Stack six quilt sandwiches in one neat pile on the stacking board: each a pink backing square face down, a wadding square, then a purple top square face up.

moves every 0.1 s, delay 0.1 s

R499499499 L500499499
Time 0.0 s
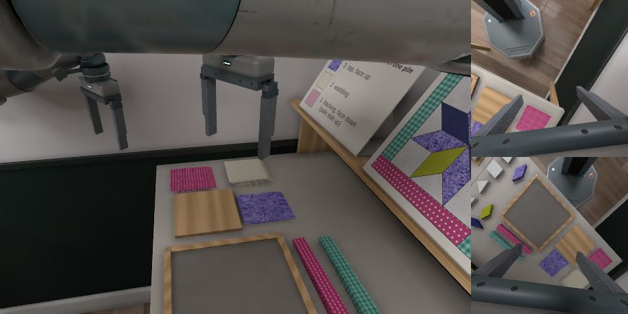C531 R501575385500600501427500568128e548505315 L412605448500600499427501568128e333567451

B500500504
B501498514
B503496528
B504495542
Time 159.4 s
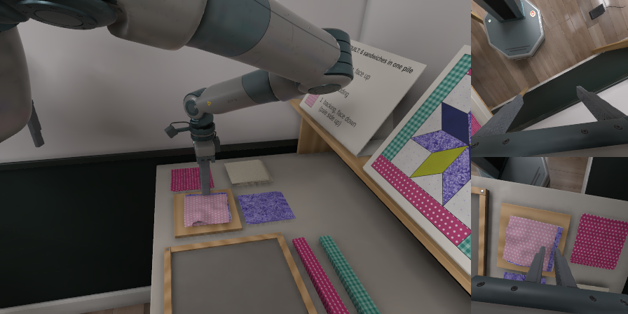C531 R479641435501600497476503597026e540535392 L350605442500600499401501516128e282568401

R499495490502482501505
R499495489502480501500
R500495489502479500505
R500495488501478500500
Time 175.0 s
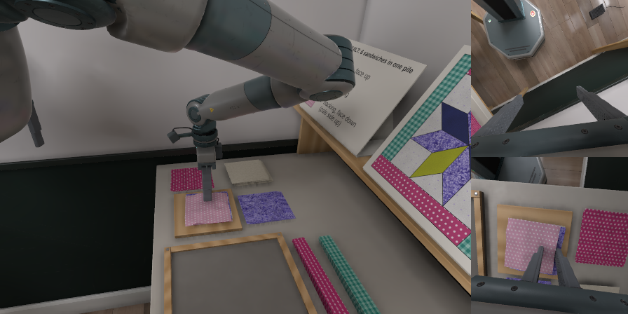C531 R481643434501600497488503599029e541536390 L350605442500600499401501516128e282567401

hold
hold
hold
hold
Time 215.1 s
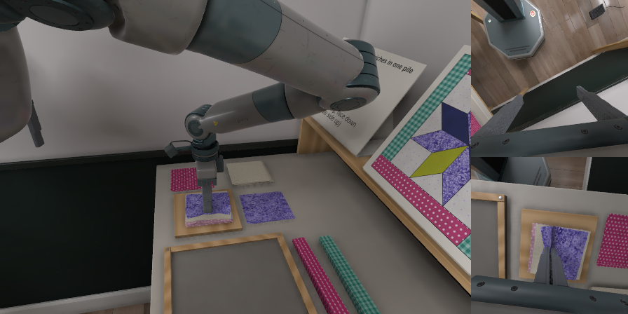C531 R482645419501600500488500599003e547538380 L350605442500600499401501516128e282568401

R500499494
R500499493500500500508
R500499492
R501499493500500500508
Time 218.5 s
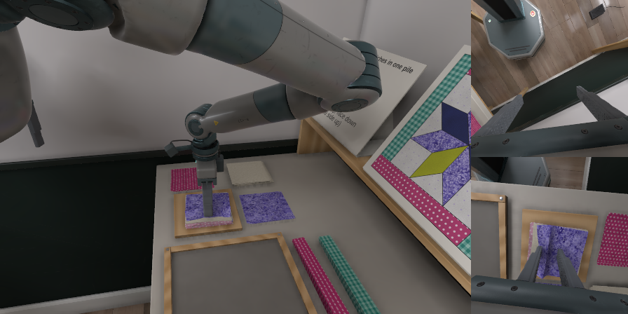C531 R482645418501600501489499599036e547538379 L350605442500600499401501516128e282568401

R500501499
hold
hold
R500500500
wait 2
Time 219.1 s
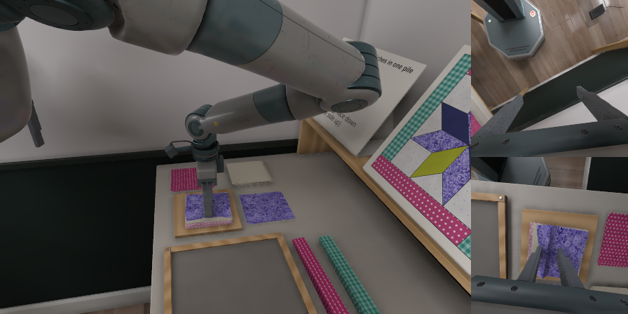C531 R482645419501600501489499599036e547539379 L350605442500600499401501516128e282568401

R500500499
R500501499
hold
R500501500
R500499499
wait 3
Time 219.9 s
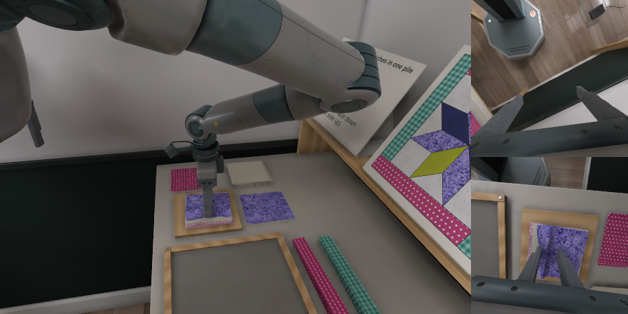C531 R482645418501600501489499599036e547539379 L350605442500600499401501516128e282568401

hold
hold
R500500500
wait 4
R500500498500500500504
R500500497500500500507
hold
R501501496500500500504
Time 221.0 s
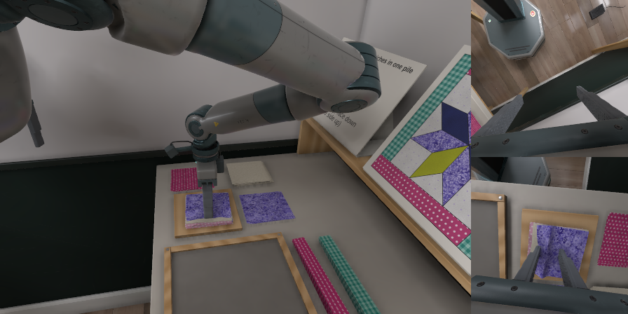C531 R482645418500600501489499599043e547539379 L350605442500600499401501516128e282568401

R501500496
R501500496500500500504
R500500496
R500500496500500500504
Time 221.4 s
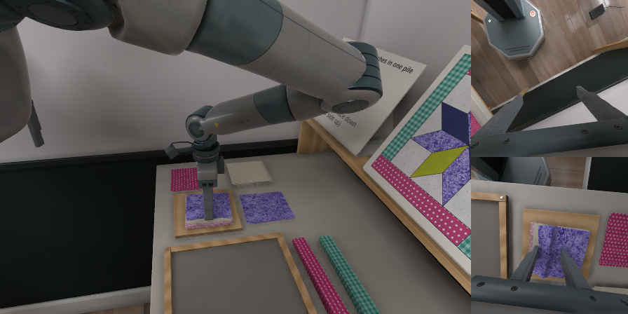C531 R482645417500600501489499599051e548539378 L350605442500600499401501516128e282568401

R500500495
hold
R500500496
hold
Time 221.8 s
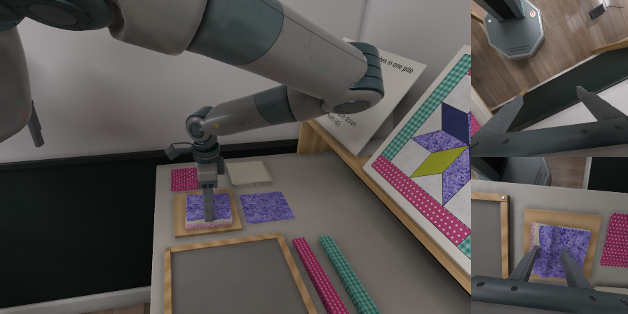C531 R483645417500600501489499599055e548539378 L350605442500600499401501516128e282568401

hold
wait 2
R500498499
R500496499500500500496
R500496496
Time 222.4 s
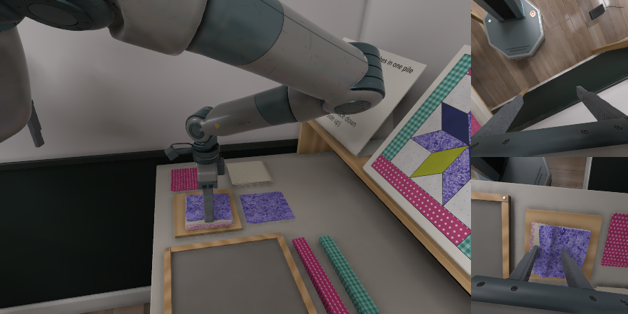C531 R483645416500600501489499599055e548539377 L350605442500600499401501516128e282568401

R500497493500500500496
R500498491500500500497
R501499490500500500496
R501499490
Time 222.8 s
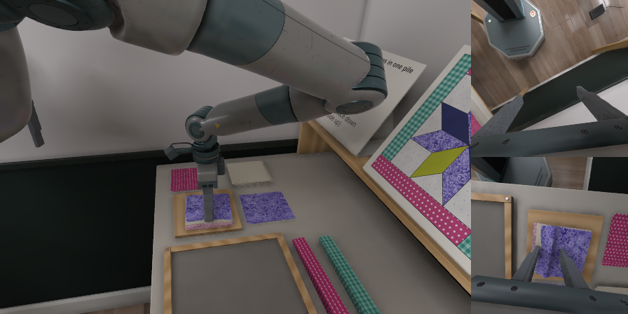C531 R483645414500600501489499599047e549538376 L350605442500600499401501516128e282568401

R501499491500500500496
R501499492
R500500492
R500500494
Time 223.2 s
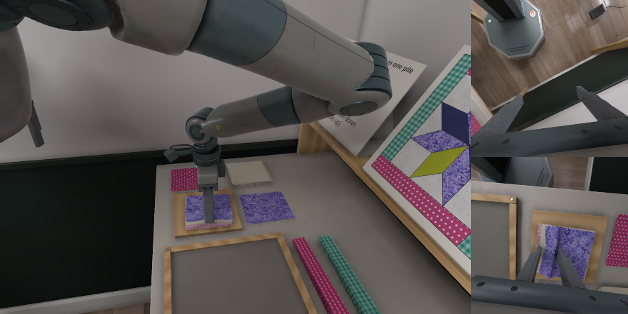C531 R483644412500600501489499599039e550538375 L350604442500600499401501516128e282568401

hold
hold
hold
R500499501500500500490
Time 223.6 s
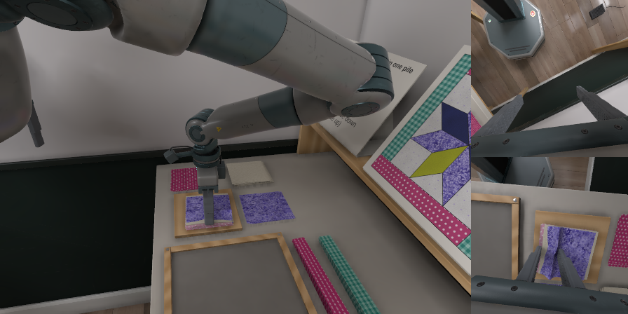C531 R483645411500600501489500599039e550538374 L350605442500600499401501516128e282568401

R500498504500500500480
R499498506
R499498507500500500491
R499499507
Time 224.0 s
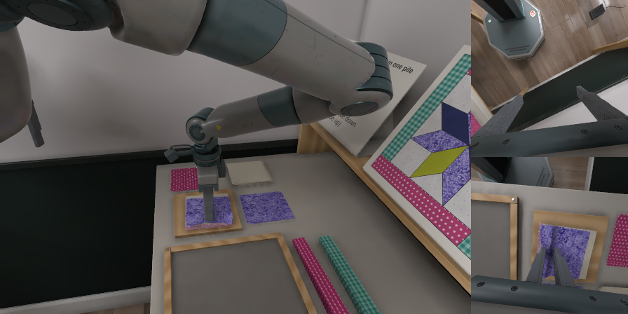C531 R483644412500600500489500599010e550538375 L350605442500600499401501516128e282568401

R499499507
R499499505
hold
hold
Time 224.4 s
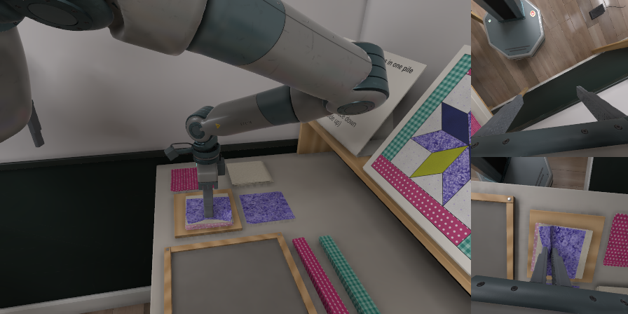C531 R483644414500600500489500599010e549538376 L350605442500600499401501516128e282568401

R500499500
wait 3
R500500499
R499501499
hold
R499501499
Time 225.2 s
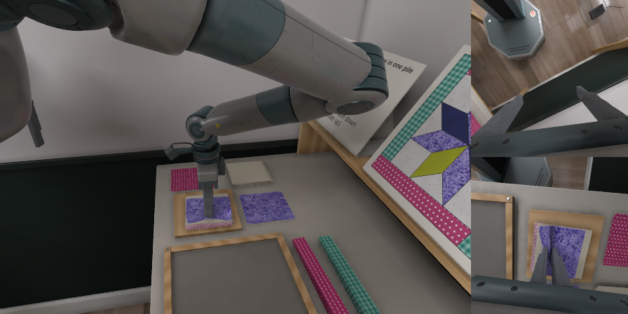C531 R483645415500600500489500599010e549538376 L350605442500600499401501516128e282568401

hold
hold
R500500499
R500501499
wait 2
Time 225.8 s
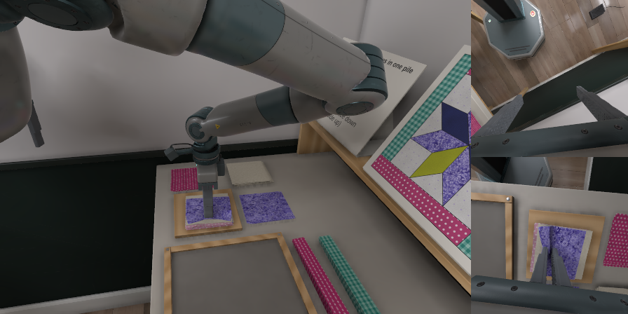C531 R483645415500600500489500599010e549539376 L350605442500600499401501516128e282568401

R499501499
hold
hold
R500499499
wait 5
R500500499501500500503
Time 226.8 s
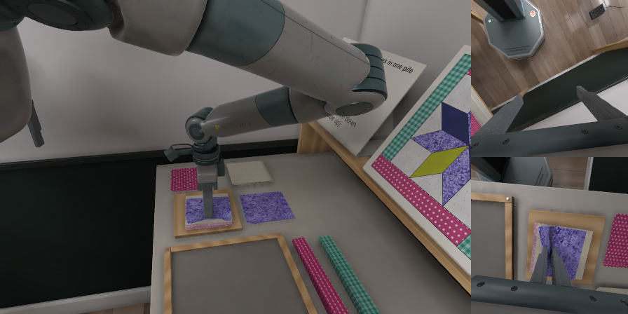C531 R483645414500600500489500599010e549539376 L350605442500600499401501516128e282568401

R500500499501500500506
R500500498
R499500498500500500504
hold
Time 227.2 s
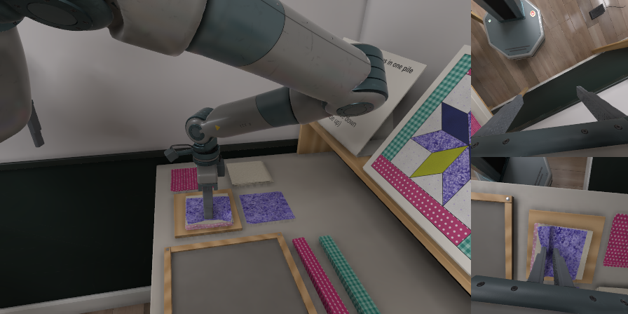C531 R483645414500600501489499599019e549539376 L350605442500600499401501516128e282568401

R500500498500500500503
hold
R501500498500500500503
R500500498
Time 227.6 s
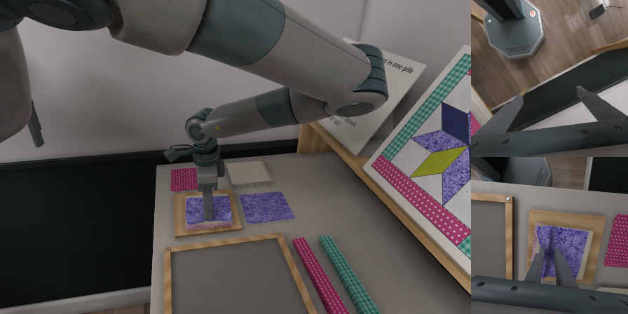C531 R483645414500600501489499599025e549539376 L350605442500600499401501516128e282568401

R500500498
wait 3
R500500498500500500504
hold
R500500499500500500503
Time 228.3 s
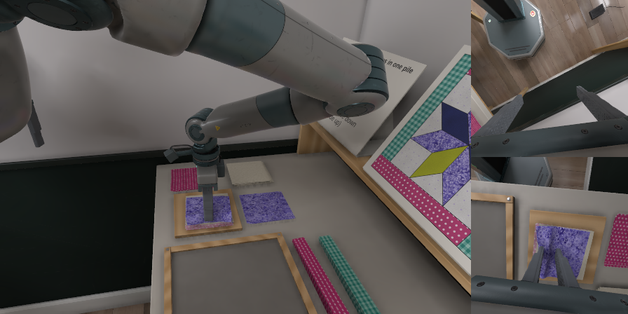C531 R483645414500600501489499599029e549539376 L350605442500600499401501516128e282568401

hold
R500499500500500500503
hold
R500499499501500500504
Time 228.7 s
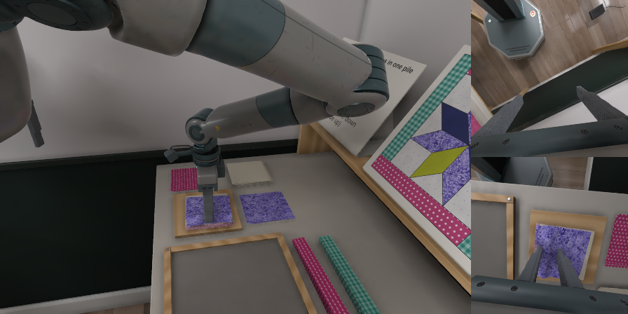C531 R483645414500600501489499599035e549539376 L350605442500600499401501516128e282568401

hold
R500500499500500500503
hold
R499500499500500499504
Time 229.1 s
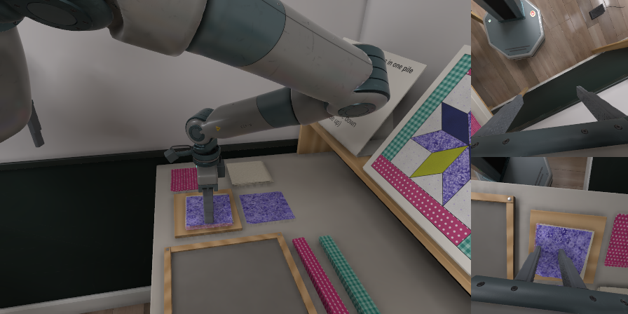C531 R483645413500600501489499599041e549539375 L350605442500600499401501516128e282568401

hold
hold
R500500499500500500500
hold
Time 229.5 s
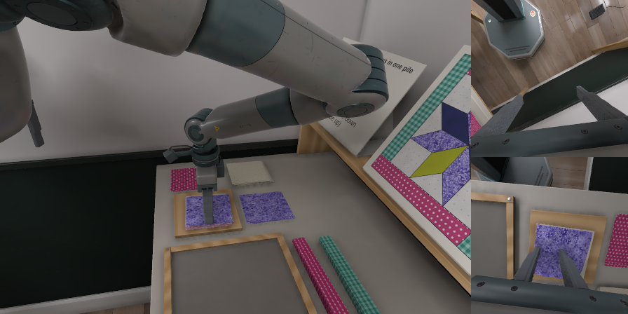C531 R483645413501600501489499599045e549539376 L350605442500600499401501516128e282568401

hold
hold
R499492499500500500504
R499485500500499500500
R498478503500497500500
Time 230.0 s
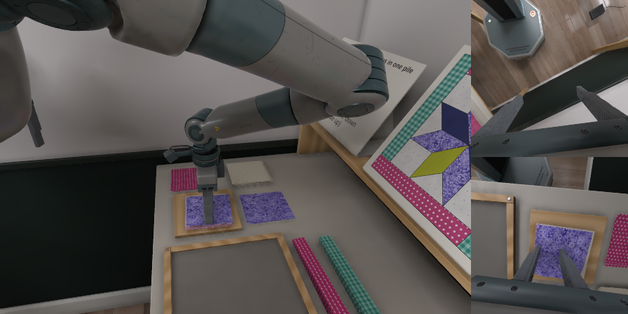C531 R483645413501600501489499599049e549538376 L350605442500600499401501516128e282568401

R498476507500493500500
R497477513500487500500
R495479519500482500505
R494483523500479500500
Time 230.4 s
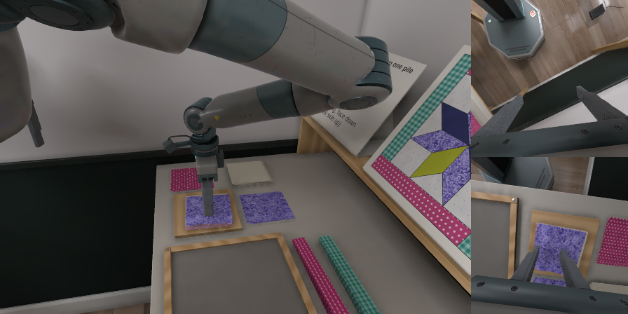C531 R482638416501600501480499598054e550535378 L350604442500600499401501516128e282568401

R494486524500478499500
R496491518500484499500
hold
R499498503500496500500
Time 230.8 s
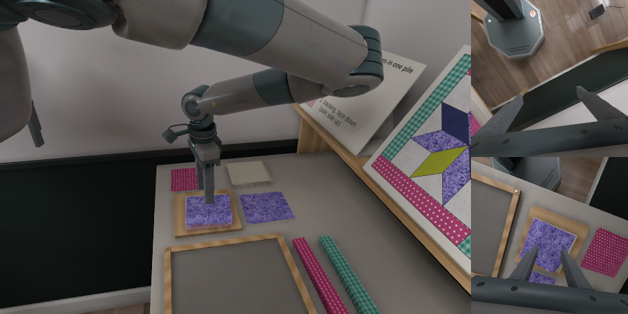C531 R480634423501600501460499592054e548532383 L350605442500600499401501516128e282568401

hold
hold
hold
R510500501500507500503
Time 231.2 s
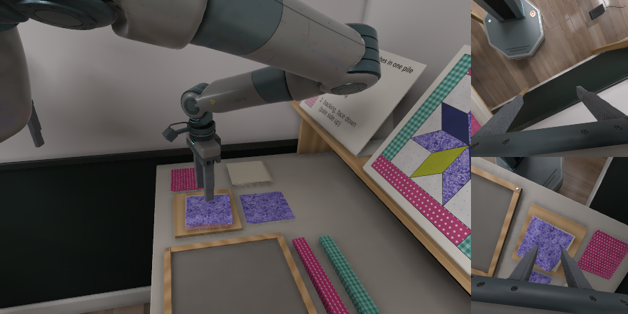C531 R480634423501600501458499591054e547532383 L350604442500600499401501516128e282568401

R520501502500514500497
R529504503500520500500
R532508504500522501500
R529512504500520501500e507499488
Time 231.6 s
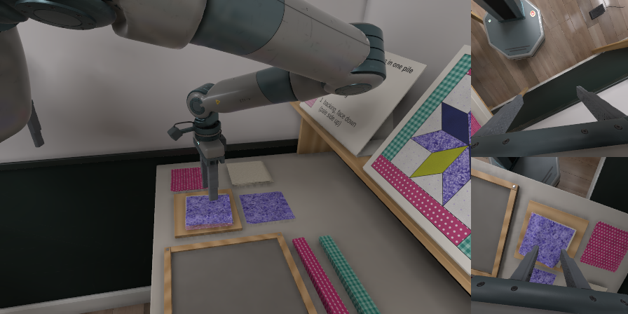C531 R486634424501600501471499596051e550532379 L349605442500600499401501516128e282568401

R525514503500516500500
R518517502
R512518500500505500503
R507515499
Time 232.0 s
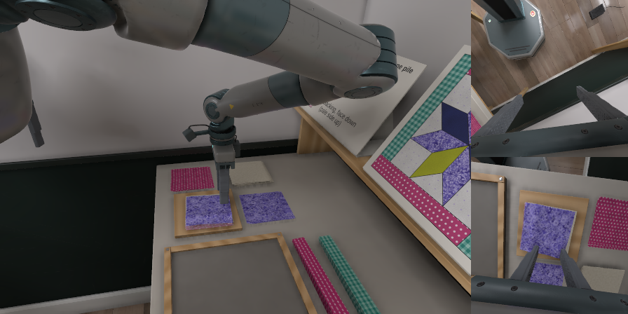C531 R494639426501600500487500599051e551532377 L350605442500600499401501516128e282568401

R503508499500501500496
hold
hold
hold
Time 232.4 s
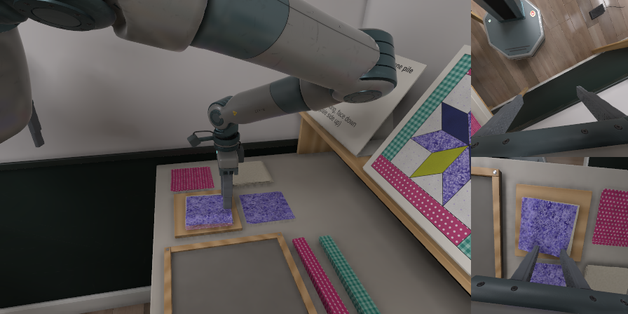C531 R495642426501600500489500599050e551533376 L350605442500600499401501516128e282568401

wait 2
R501501499
R502502498
R503503497
R502502495
R502502494
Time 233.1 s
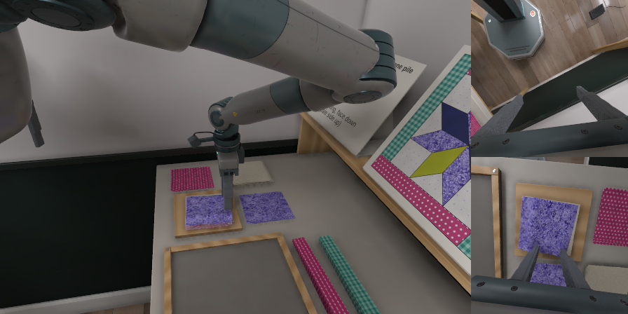C531 R496643425501600500489500599050e551533376 L350605442500600499401501516128e282568401

R501502493
R501503494
R501503494
hold
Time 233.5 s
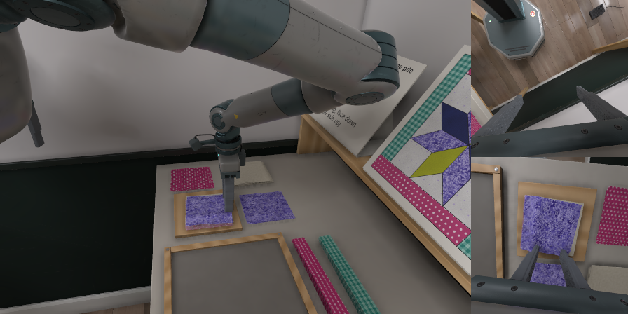C531 R496644424501600500489500599050e552534375 L350604442500600499401501516128e282568401

R500501497
hold
hold
hold
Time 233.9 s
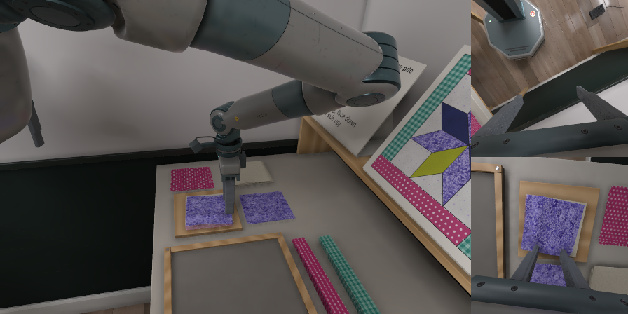C531 R496645423501600500489500599050e552534374 L350605442500600499401501516128e282568401

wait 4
R500500499
hold
hold
R500500499
R500500499
hold
R500500499
R500501499
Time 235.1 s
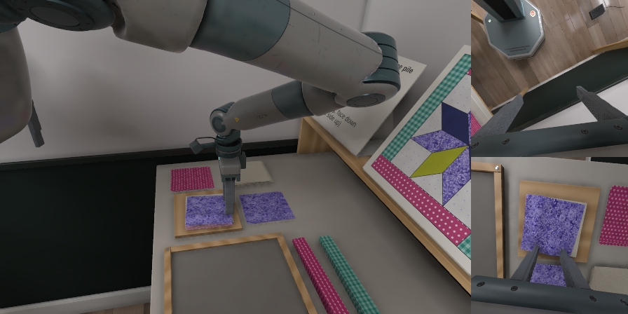C531 R496645423501600500489500599050e552534374 L350605442500600499401501516128e282568401

hold
hold
R499501499
hold
R500501499
R500499499
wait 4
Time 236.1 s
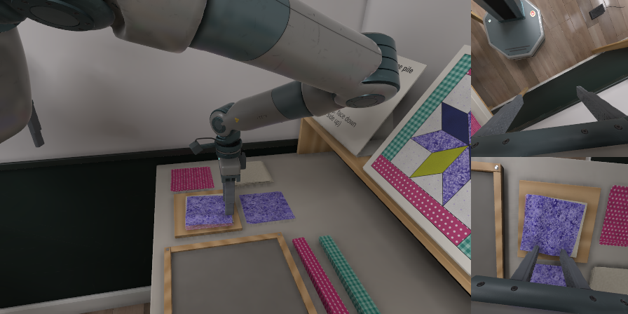C531 R496645423501600500489500599050e552534374 L350605442500600499401501516128e282568401

hold
R500499500500500500503
R499500501500500500506
R499499502
R499499502501500500504
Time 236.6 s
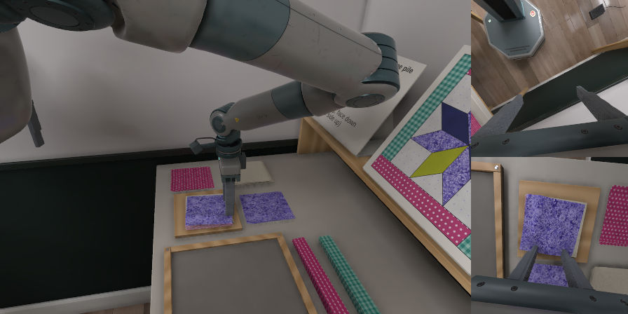C531 R496645423500600500489500599056e551534375 L350604442500600499401501516128e282568401

R499499503
hold
R499500502
hold
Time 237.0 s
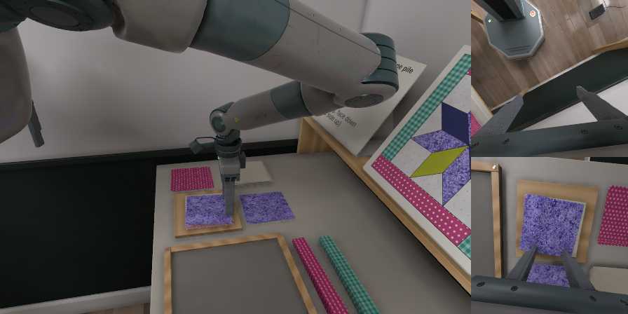C531 R496645424500600501489499599060e551535375 L350604442500600499401501516128e282568401

hold
hold
R500499499
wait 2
R501490499500498500492
R501482499499497500500
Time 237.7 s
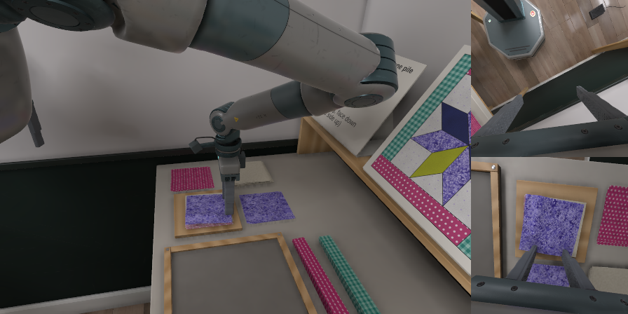C531 R496645424500600501489499599055e551534375 L350605442500600499401501516128e282568401

R501481499499495500500
R499486500500494500500
R497491502500492500500
R497493505500490499500
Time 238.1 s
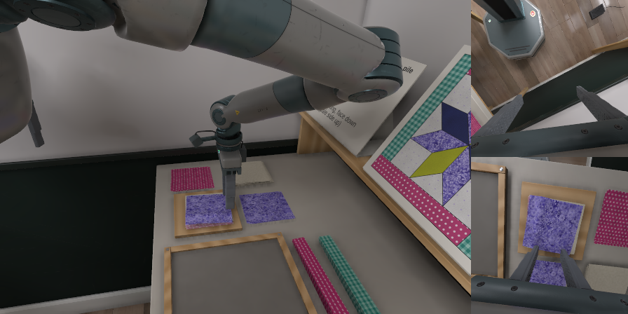C531 R496640424500600500483500599052e553532375 L350604442500600499401501516128e282568401

R496493507500488500505
R495494509500486500500
R494494512500484500500
R493495514500483500500
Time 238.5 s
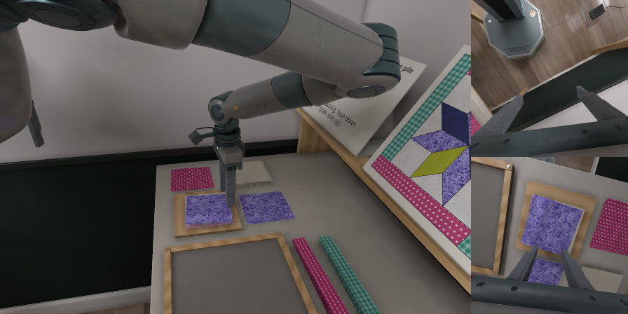C531 R495639427500600500471500596057e551531378 L350605442500600499401501516128e282568401

R492495516500481500500
R490496518500480500500
R489497520500479500500
R489498521500478500503
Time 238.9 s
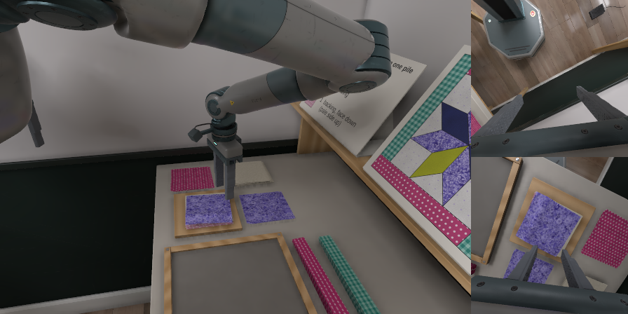C531 R493638432500600500452500587057e549530383 L350605442500600499401500516128e282568401

R488498522500477500500
R489498522500477500495
R488498522500477500500e485496524
R489499521500478500500
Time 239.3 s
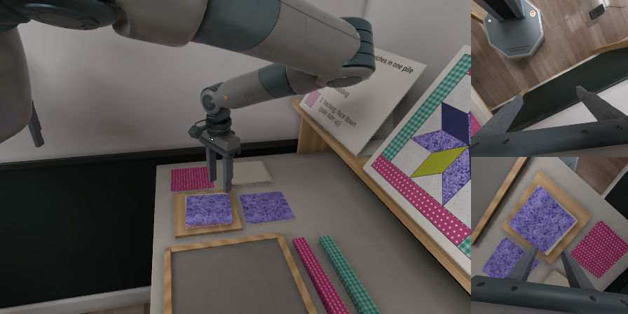C531 R489637439500600500432500573060e544530389 L350605442500600499401501516128e282568401

R487499520501478500504
R487499520501477500500
R486499521501476500500
R485500522500475500500
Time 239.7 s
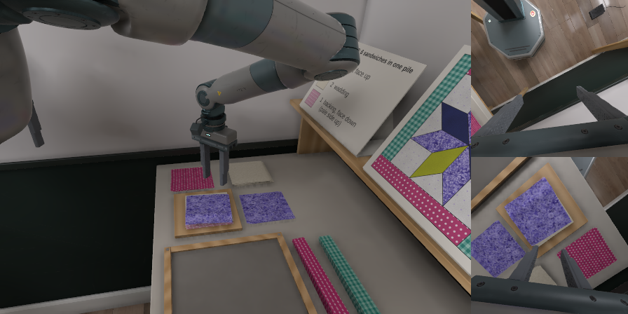C531 R485637446500600501416500554054e540529396 L350605442500600499401501516128e282568401

R484501524500474500500
R483502525500474500500
R483504525500474500500
R484505523500475500500
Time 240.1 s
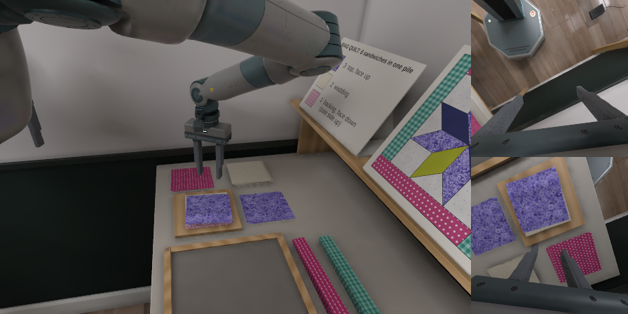C531 R480638453500600500404500528054e533529403 L349605442500600499401500516128e282568401

R485506521500477500500
R486507519501479500500
R488508517501482500500
R489508515501484500500
